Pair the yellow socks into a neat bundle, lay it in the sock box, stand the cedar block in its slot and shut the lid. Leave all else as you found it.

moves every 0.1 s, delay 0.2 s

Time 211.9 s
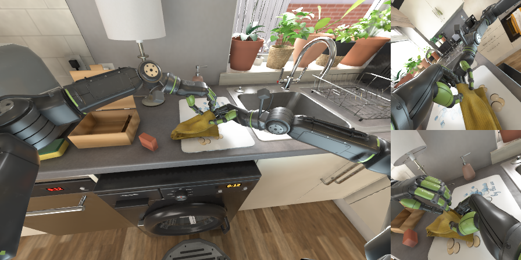C542 R515576352409542498498500600010t516533624i521556626m504559625r488559622l472560609e619560281 L509566353541591510410542490025t515473624i521433625m504433625r488433622l473430609e411541299 E494542

Rt500505500i500494499m500495500r500495500l500494500
Rt500505500m500495500r500495500l500494500
Rt500506500m500495500r500494500
Rt500508500m500494500r500495500
Rt501508498i499497499m500498499
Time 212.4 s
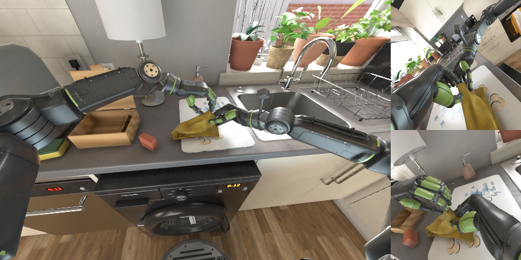C542 R515576352409542498498500600000t515537625i522550626m504551626r487551622l472550610e619560281 L509566353541591510410542490025t515473624i521433625m504433625r488433622l473430609e411540299 E494542

Rt502520493i498489496m500495497
Rt504531486i497482492m501491495
Rt505536482i497479490m501490494
Lt500505500i500494500m500495500r500495500l500495500
Rt504535483i496480491 L496498499t500513500i500487500m500487500r500490500l500487500
L493498499r500490500
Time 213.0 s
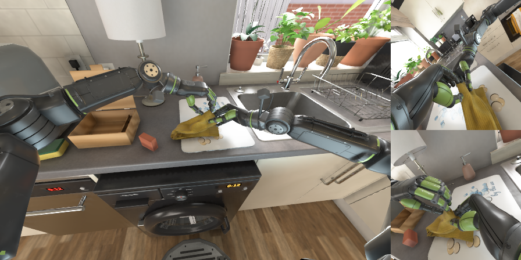C542 R515576352409542498498500600000t515539625i523550626m505550626r488547622l472549609e619560281 L509566353541591510410542490025t515473624i521434625m504433625r488433622l473430609e411540299 E494542

L492498499i500491500r500492500
L492498499i500494500
L494496499
L497494500
L499492500500500500500
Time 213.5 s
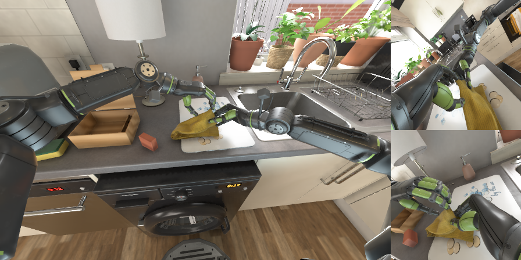C542 R515576352409542498498500600000t514539625i522550626m505550626r488547622l472549609e619560281 L506566353541591510410542491051t515486624i521420625m504420625r488420622l472418609e409541299 E494542

L500492500
L500491500i499499500
L499491501
R499501498 L499491501
L499490501
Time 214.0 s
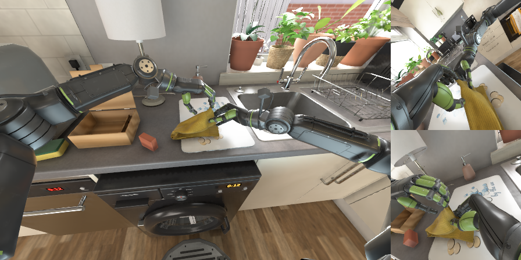C542 R515575352409542498498500600000t514539625i522551626m505550626r488547622l472549609e619560281 L506564354541591510409541491051t515486624i521420625m504420625r488420622l472418609e410540299 E494542

hold
R499503498499500499500
R499504498 Li499495500
hold
hold
